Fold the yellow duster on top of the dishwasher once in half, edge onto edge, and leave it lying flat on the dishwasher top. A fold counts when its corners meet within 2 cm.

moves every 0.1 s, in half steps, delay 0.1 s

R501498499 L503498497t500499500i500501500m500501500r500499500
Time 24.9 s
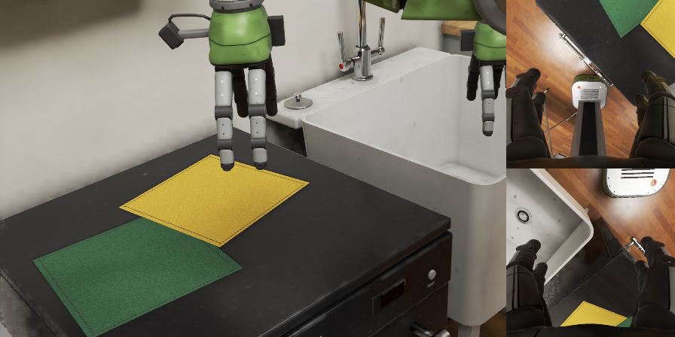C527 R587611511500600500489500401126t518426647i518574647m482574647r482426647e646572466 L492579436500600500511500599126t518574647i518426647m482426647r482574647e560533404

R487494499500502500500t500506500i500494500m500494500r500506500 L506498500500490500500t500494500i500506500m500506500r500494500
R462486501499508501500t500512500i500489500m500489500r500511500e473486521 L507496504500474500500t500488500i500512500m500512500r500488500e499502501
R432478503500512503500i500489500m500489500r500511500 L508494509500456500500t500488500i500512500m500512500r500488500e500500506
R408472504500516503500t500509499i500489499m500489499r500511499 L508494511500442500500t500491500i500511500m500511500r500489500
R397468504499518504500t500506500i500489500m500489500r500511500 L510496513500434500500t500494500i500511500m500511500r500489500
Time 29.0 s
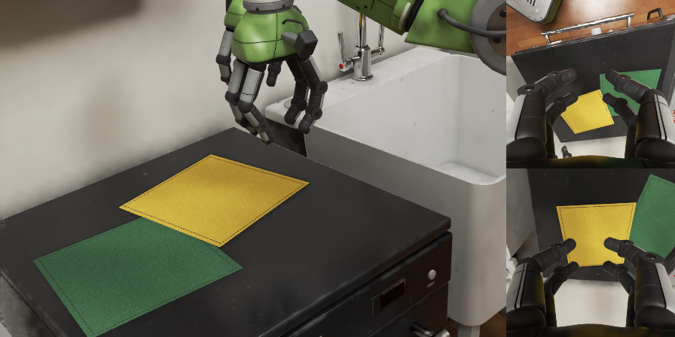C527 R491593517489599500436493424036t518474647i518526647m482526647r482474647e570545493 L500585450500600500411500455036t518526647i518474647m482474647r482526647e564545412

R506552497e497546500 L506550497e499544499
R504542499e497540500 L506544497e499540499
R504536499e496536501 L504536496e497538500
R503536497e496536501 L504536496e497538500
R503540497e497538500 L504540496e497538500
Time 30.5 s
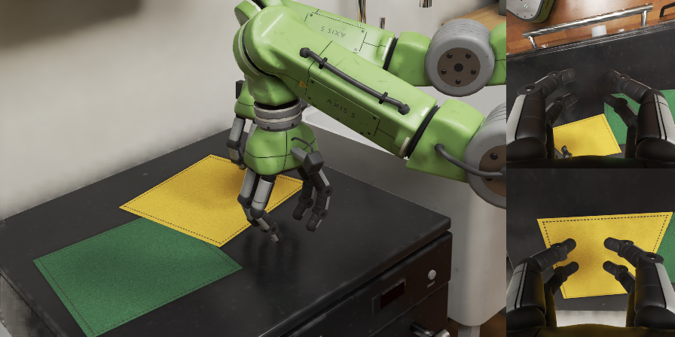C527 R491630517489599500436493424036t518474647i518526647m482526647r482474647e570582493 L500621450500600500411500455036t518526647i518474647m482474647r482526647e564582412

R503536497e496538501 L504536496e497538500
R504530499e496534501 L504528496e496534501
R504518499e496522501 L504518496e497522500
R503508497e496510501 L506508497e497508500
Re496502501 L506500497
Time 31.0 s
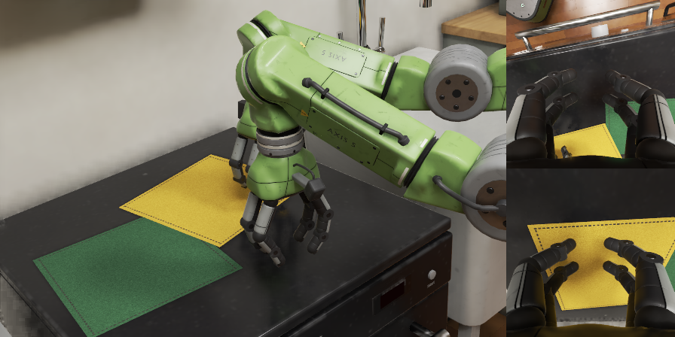C527 R491638517489599500436493424036t518474647i518526647m482526647r482474647e570592493 L500630450500600500411500455036t518526647i518474647m482474647r482526647e563591412

hold
hold
hold
R504502499
R504506499
R503508497
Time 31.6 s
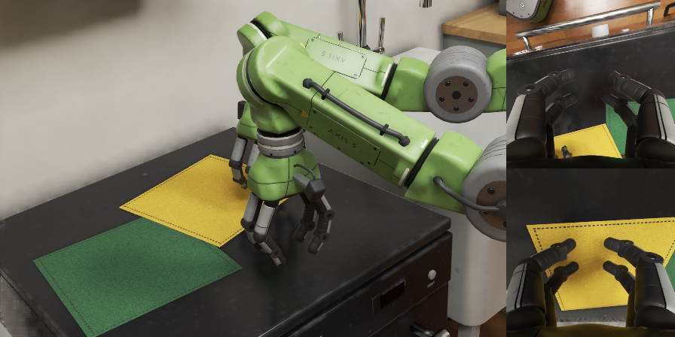C527 R491638517489599500436493424036t518474647i518526647m482526647r482474647e570592493 L500630450500600500411500455036t518526647i518474647m482474647r482526647e563592412

R503510497
R503510497
R504510499
R504508499
R503508497
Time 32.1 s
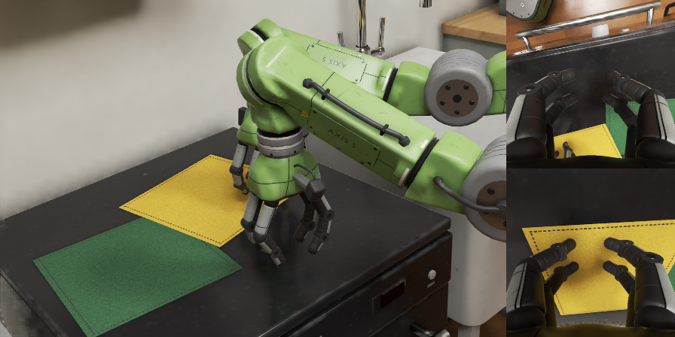C527 R491642517489599500436493424036t518474647i518526647m482526647r482474647e570594493 L500630450500600500411500455036t518526647i518474647m482474647r482526647e563592412

R503510497
R503510497
R504510499
R503498497
R503496497
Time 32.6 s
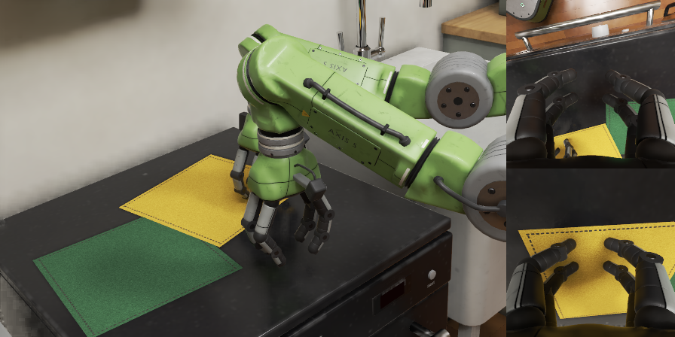C527 R491644517489599501436493424035t519474646i518526647m482526647r482474647e570595493 L501630450500600500411500455036t518526647i518474647m482474647r482526647e563592412

hold
hold
hold
hold
R506500497
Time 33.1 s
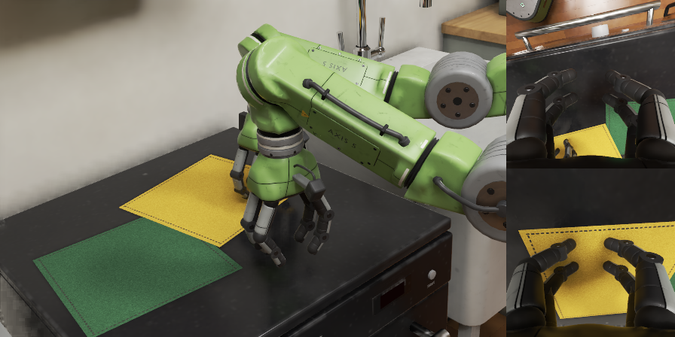C527 R491643517489599500436493424036t518474647i518526647m482526647r482474647e570594493 L500630450500600500411500455036t518526647i518474647m482474647r482526647e563592412

R504502496500498500500
R510504493500500500500
R527506485500504500500
R547506473500510500500
R567506462500516500500
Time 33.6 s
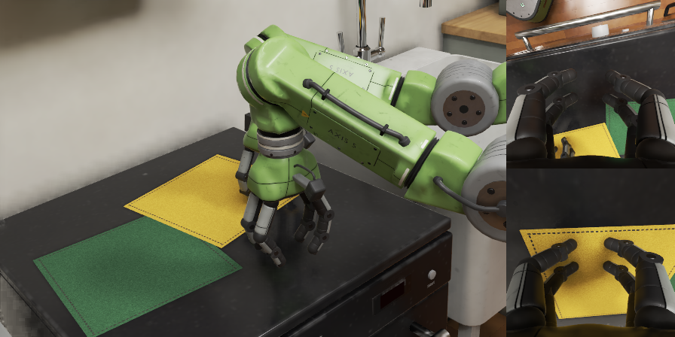C527 R494644515489599501434493425034t518476646i518526647m482526647r482474647e572597492 L500630450500600500411500455036t518526647i518474647m482474647r482526647e563592412

R575508451500518500500
R575510445499520499500t500497501
R570512442499522499500
R565512438499524499500t501495502
R564512434497524497500
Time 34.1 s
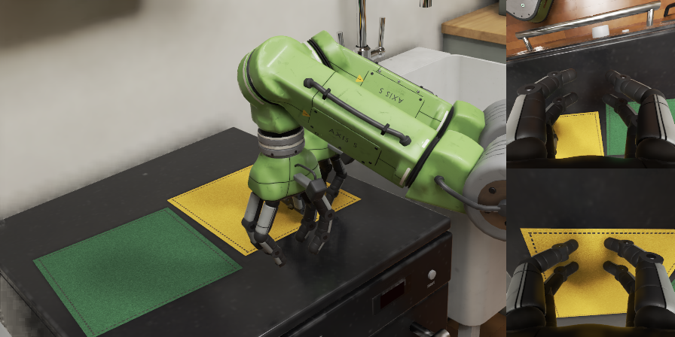C527 R512644502488599504422493438033t518477645i518526647m482526647r482474647e587612484 L501630450500600500411500455036t518526647i518474647m482474647r482526647e563592412

R560514430497524497500t501494503
R553514431499524499500t501493503
R543514441499520499500
R530514456497514497500t501492503
R517514477t501491503
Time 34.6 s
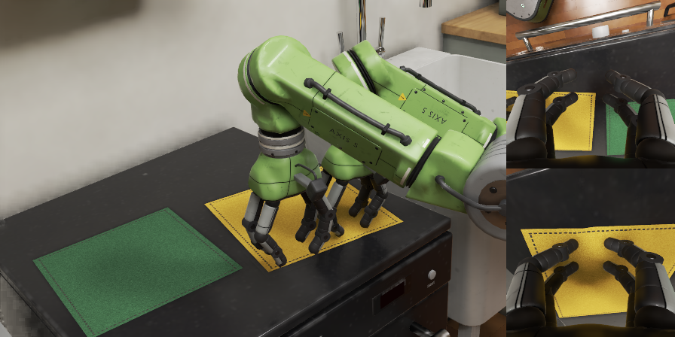C527 R525644486489599505411492455033t518477646i518526647m482526647r482474647e599617475 L501630449500600500411500455036t518526647i518474647m482474647r482526647e563592412

hold
R506514494t502491503
Rt502490502
R506502494
R506472494t501490502
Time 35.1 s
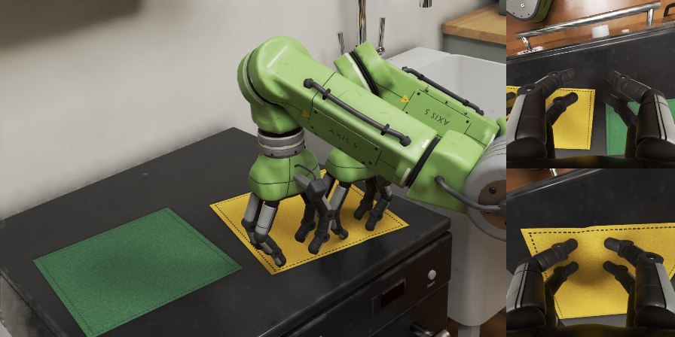C527 R526644484490599504410493457034t519475646i518526647m482526647r482474647e600616474 L501630450500600500411500455036t518526647i518474647m482474647r482526647e563592412

R500452503t501492502 L506498503
R487462518t499503500e484460510 L513498513
R473486535500500497500t499507499e469470517 L521500527
R460496551499500496500t499507498e453468527 L527506541500502500500
R452498562499502496500e449464534 L530510547
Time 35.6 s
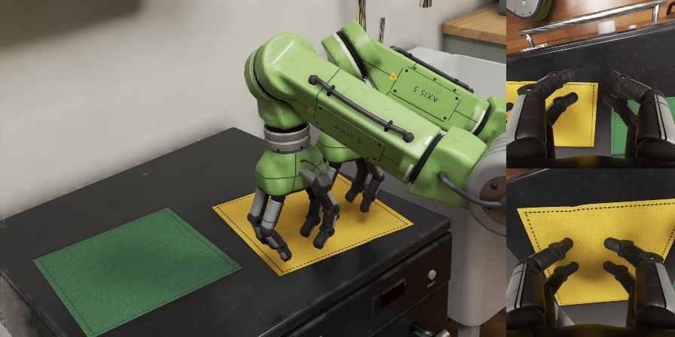C527 R522637490492600504410495457038t519471648i518526647m482526647r482474647e597608476 L503630454500600500411500455036t518526647i518474647m482474647r482526647e565591413

R450500566497502497500e449462534 L531512548500502500500
R450500566497500497500e445470538 L532514550e508500514
R450502563499500499500e442474538 L534520548500502500500e507496513
R450506563500500497500 L532522550
R450510563500500497500 L532528550
